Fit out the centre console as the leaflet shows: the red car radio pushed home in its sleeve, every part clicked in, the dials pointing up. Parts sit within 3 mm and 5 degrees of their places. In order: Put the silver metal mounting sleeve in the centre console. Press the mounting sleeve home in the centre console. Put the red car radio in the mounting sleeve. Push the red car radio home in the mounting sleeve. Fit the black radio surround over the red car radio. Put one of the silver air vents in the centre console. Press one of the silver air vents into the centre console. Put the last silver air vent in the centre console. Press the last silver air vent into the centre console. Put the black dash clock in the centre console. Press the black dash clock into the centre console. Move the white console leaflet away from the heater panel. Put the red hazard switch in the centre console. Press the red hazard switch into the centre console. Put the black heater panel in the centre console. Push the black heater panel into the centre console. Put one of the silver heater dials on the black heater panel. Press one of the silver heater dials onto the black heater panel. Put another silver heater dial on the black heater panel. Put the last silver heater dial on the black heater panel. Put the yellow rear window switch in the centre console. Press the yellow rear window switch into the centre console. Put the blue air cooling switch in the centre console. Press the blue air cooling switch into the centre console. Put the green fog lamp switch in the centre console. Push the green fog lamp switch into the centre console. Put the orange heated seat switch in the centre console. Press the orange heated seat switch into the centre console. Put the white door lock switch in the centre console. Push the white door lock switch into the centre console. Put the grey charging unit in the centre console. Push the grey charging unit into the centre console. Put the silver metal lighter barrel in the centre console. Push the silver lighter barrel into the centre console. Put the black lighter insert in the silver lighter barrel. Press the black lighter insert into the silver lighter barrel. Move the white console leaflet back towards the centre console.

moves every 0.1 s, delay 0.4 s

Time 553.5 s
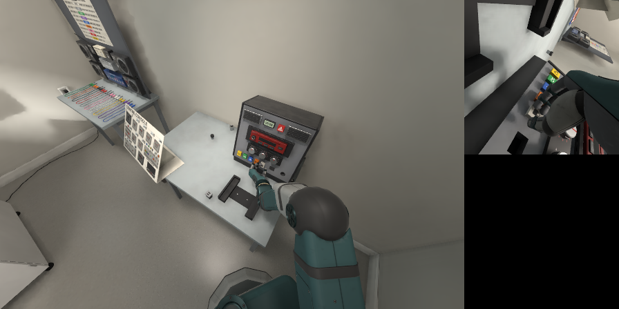C550 R535673366554531578417502556026t515527625i521569626m505567626e534572273 E570551

R451503487480498511500m499496500
R447503490478499511500m500498500
R444500491477500511500
R442496489478502511500
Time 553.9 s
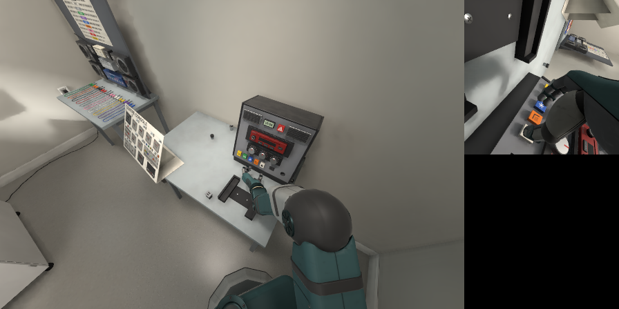C550 R523674358548544576415502553049t515516625i521580625m505581625e530567269 E570551

R443492483479503510500
R446491478480504509500
R448494473482505508500
R451497471484506508500
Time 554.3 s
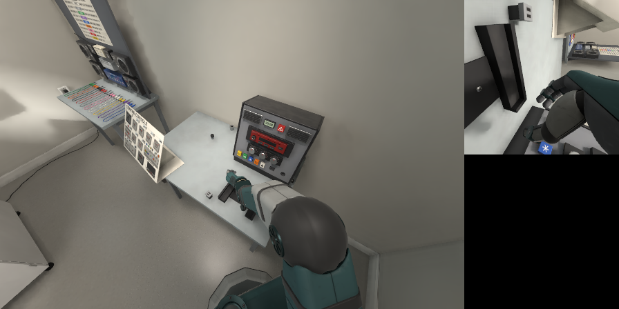C550 R501675353538573557414504551047t515516625i521577626m504578625e522561263 E570551

R457501474488506507500
R464504479491506507500
R472507484494505506500
R478507490496504504500
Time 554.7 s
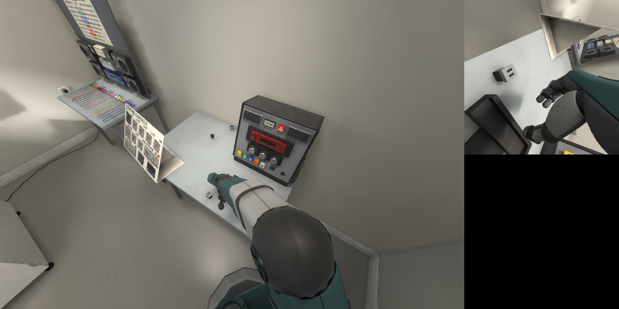C550 R479673343530590532417508555047t515516625i521577626m504578625e515558258 E570551

R485507495498502503500
R490507497499502502500
R494505499500501502500
R496503500
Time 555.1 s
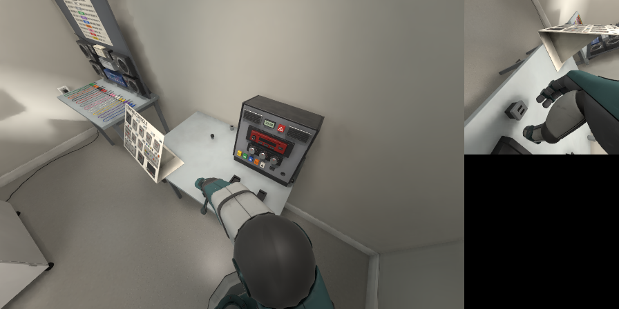C550 R466675334524595519421508561047t515516625i521577626m504578625e509559256 E570551

hold
hold
hold
R502505500500501500500
